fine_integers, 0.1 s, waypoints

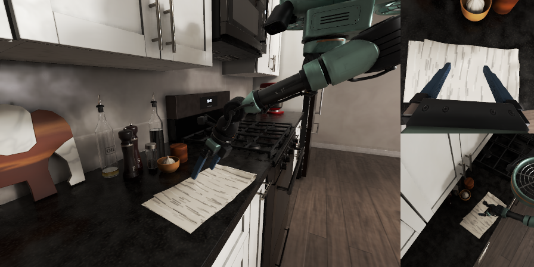R 353 299 976, 49 -8 -87, -16 -99 0, 80. Camera 46 788 1246, 53 -81 -24, -84 -54 -3
35326,29908,97554,29844,-2402,8004,8000

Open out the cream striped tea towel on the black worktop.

35333,29900,94554,29838,-2425,8014,8000
